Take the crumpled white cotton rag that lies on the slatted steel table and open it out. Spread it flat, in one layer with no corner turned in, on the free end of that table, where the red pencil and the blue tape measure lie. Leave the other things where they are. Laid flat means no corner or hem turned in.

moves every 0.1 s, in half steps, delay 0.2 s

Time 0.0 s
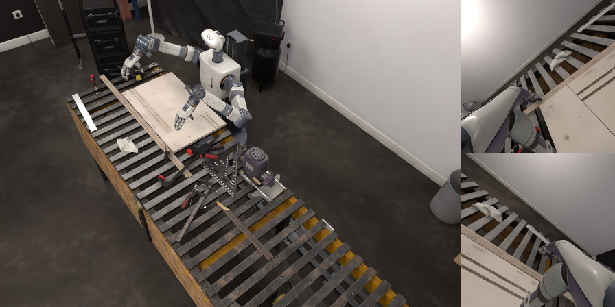C551 R361854697500600500420500440096t515488623i521606624m504606625r487607622l472604602e378852781 L446871611500600500580500560096t515512623i521394624m504394625r487393622l472396602e533872622

hold
B500504500
B500515500
B499530500
B498544499
B499554499
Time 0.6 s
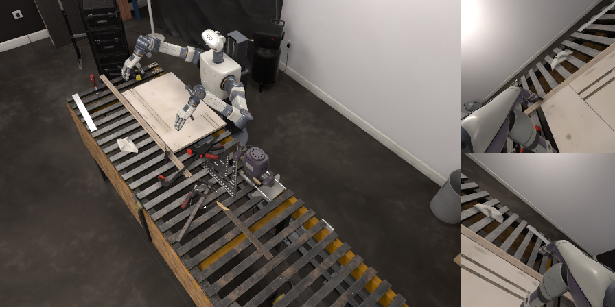C551 R363855695500600500420500440096t515488623i521606624m504606625r487607622l472604602e380852780 L448871609500600500580500560096t515512623i521394624m504394625r487393622l472396602e534872620

B499559499
B498560500
B498556500
B499547500
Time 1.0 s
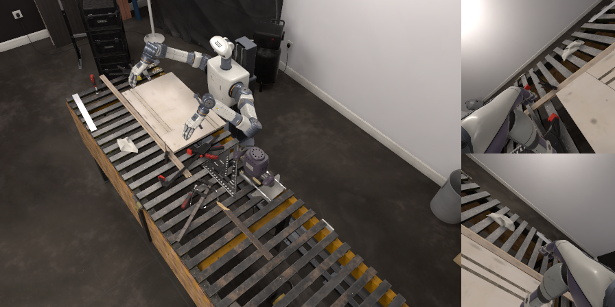C551 R378854676500600500420500440096t515488623i521606624m504606625r487607622l472604602e393852763 L462872590500600500580500560096t515512623i521394624m504394625r487393622l472396602e547872604

B499535499
B499520499
hold
hold
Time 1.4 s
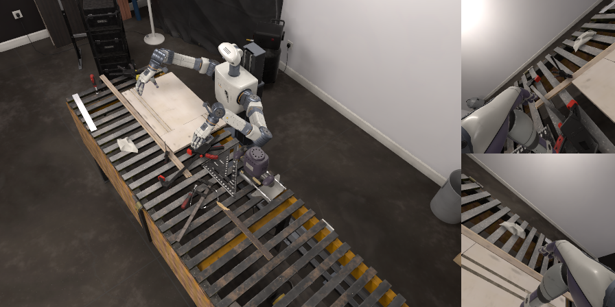C551 R390854661500600500420500440096t515488623i521606624m504606625r487607622l472604602e406852747 L474872575500600500580500560096t515512623i521394624m504394625r487393622l472396602e560872587

hold
hold
hold
hold
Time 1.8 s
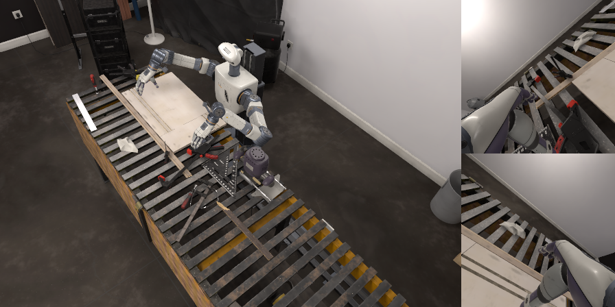C551 R389854662500600500420500440096t515488623i521606624m504606625r487607622l472604602e407852746 L474871576500600500580500560096t515512623i521394624m504394625r487393622l472396602e561872586

hold
hold
hold
hold
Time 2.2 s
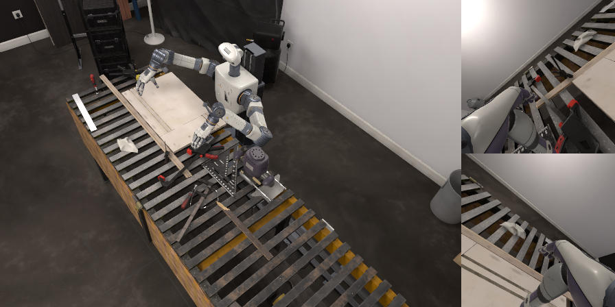C551 R390854662500600500420500440096t515488623i521606624m504606625r487607622l472604602e407852746 L474871575500600500580500560096t515512623i521394624m504394625r487393622l472396602e561872586

hold
R500492500e500492500 L500492500e500492500
R500478500e500478500 L500478500e500478500
R500462500e500464500 L500462500e500464500
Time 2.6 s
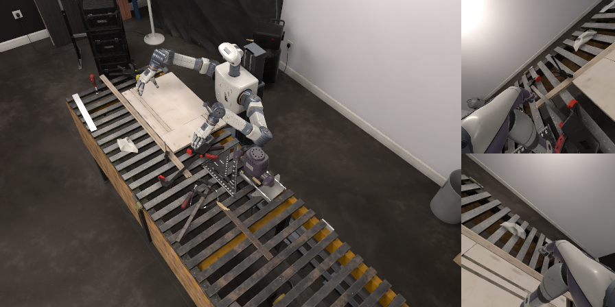C551 R390854661500600500420500440096t515488623i521606624m504606625r487607622l472604602e407852746 L474871575500600500580500560096t515512623i521394624m504394625r487393622l472396602e561872586

R502452501e501454498 L500452500e497454501
R500446500e504450497 L500446500e496452500
R500448500e504452497 L499448502e496454500
R500458500e500458500 L500456500e498458499
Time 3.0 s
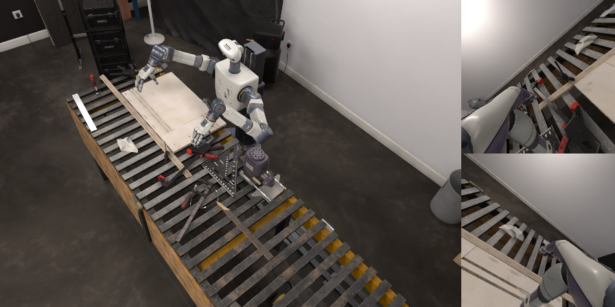C551 R390846661500600500420500440096t515488623i521606624m504606625r487607622l472604602e407845745 L474863575500600500580500560096t515512623i521394624m504394625r487393622l472396602e561865586

R500460500e499458502 L500460500e502458501
R500458500e500458500 L500460500e502458501
R500460500e500460500 L500460500e500460500
R500464500e497462501 L500464500e503462499
